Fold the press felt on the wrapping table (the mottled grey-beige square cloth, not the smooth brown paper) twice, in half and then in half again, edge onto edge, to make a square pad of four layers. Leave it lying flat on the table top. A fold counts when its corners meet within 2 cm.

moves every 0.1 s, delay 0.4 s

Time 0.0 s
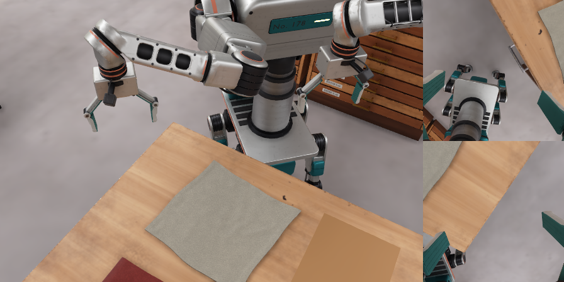C548 R441703449500600500403500477144e519667457 L576694457500600500403500477144e649645496

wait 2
R499500500500501500500
R498499500500502501500
R497498500499504501500
R496498499498505502500
R494497499498507502500
R493497499498509503500
R491496498498511503500
R491495498497513504500e496506498
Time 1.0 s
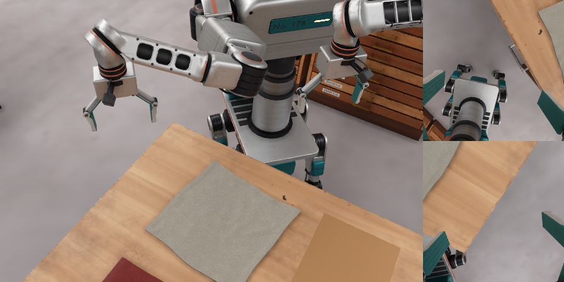C548 R440703449499600499402499480144e519668457 L576694457500600500403500477144e649645496

R489493498496514505500
R488492498495515505500
R487492497494517506500
R486491496494518506500
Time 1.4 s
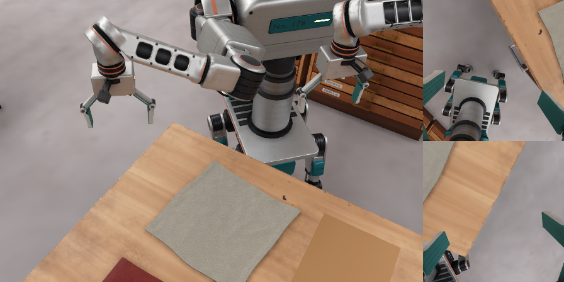C548 R438702448496600497401495491144e517671456 L576694457500600500403500477144e649645496

R486489496493519507500e492514496
R486487496492520507500e492513497
R486486496491522507500e491515497
R485484495490522508500e489518497
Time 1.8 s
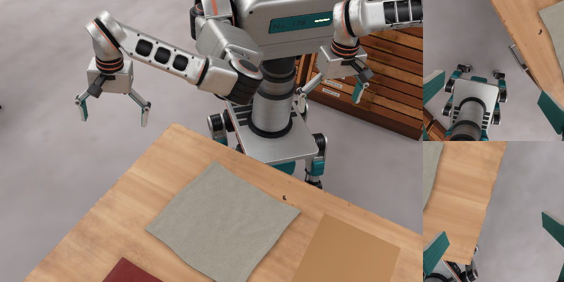C548 R434699448488599493401489510144e515675455 L576694457500600500403500477144e649645496

R485483494489523508500e488520496
R486481493488523509500e488521497
R488480491487523509500e488522497
R489478490486523509500e487522498
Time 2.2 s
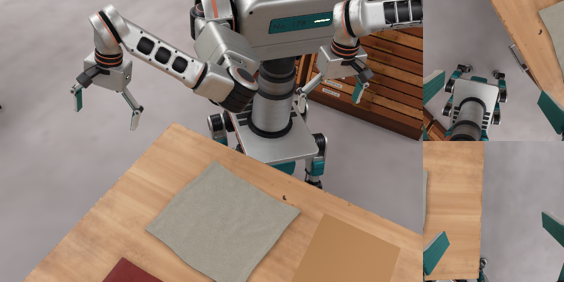C548 R429694446478597488408483535144e512680454 L576694457500600500403500477144e649645496

R491477489485522509500e486524499
R493476487483522510500e485525499
R496476486482521510500e485527500
R499476484480520510500e485528501
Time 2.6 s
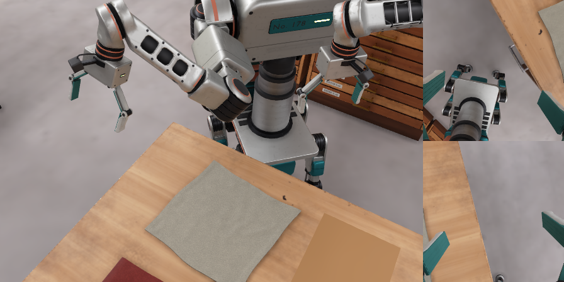C548 R424688444464592483423481562144e508687453 L576694457500600500403500477144e649645496

R503475481479519510500e484527502
R507476479478517510500e483528503
R511477477478515509500e482529504
R516479474477513509500e481530506
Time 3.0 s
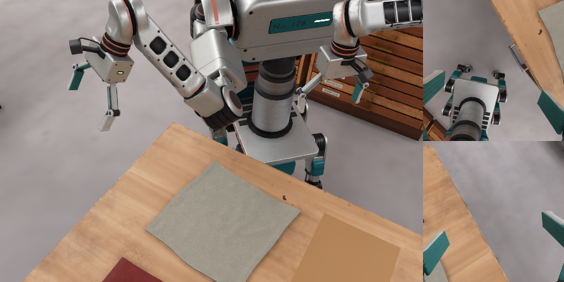C548 R422679439448582478445488582144e503696453 L576694457500600500403500477144e649645496

R521481472477511509500e479530507
R527484470477509509500e478532509
R532488468478507510500e475532510
R536491469481505512500e473530512
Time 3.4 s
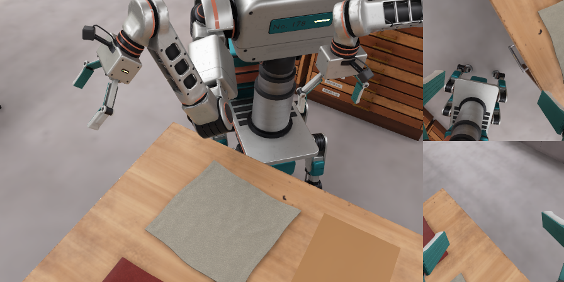C548 R424671432434569471464505593144e497706454 L576694457500600500403500477144e649645496

R537493473485503515500e471528513
R537494478490502519500
R534495483496502523500
R531496487501502527500
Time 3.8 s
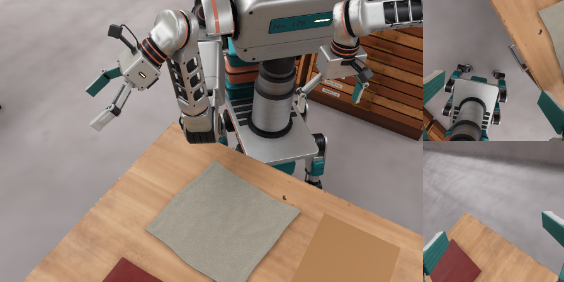C548 R434666422423551463473526593144e489717457 L576694457500600500403500477144e649645496

R528495492506503531500
R527495495509505534500
R527497497511506536500
R528501497512507538500e463503514
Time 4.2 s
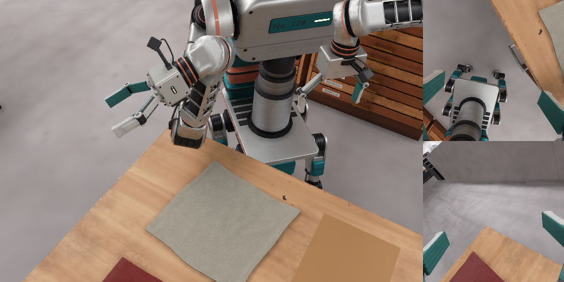C548 R446663414412528461469529591144e478724462 L576694457500600500403500477144e649645496

R528507498513507539500e460501516
R526512500515509542500e457499518
R521514505519515546500e452498523
R511511513522524552500e446494528
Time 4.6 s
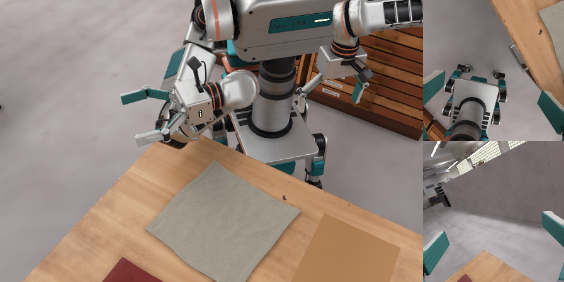C548 R456662412405494468468506594144e467726466 L576694457500600500403500477144e649645496

R501503523524537555500e442488533
R495492533522548555500e440482537
R495483540518559554500e443477539
R500480542513565551500e446473540
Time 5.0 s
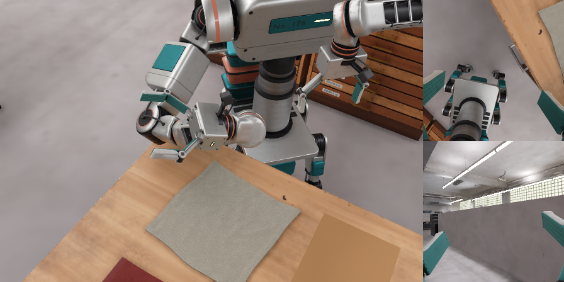C548 R464666413415453474485474596144e451726474 L576694457500600500403500477144e649645496

R507483540506569548500e451470540
R514489537499571545500e457466538
R519497532492571544500e461463539
R522507527485569543500e466461538
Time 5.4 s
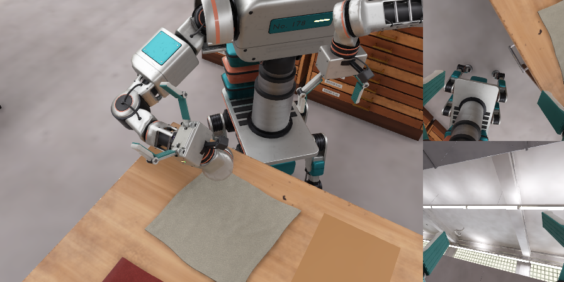C548 R463663424453412495558464573144e431719487 L576694457500600500403500477144e650645496

R523517521479566543500
R523527517472561542500
R521536514465555542500
R519545513459547541500
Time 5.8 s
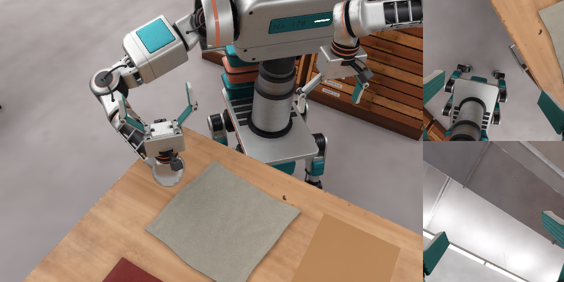C548 R468660436510401511600510501144e417707501 L576694457500600500403500477144e649645496

R517552513455536539500
R515554513454524535500
R514553512456513530500
R514550511459504525500
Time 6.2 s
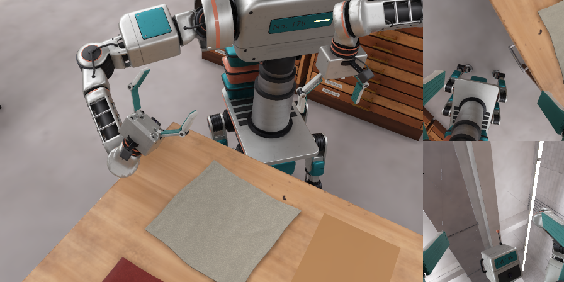C548 R475668441559420512567539437144e411697510 L576694457500600500403500477144e649645496

R514546509463498521500
R514543506466493519500e507510483
R514541502468491517500e509510479
R513539498469489517500
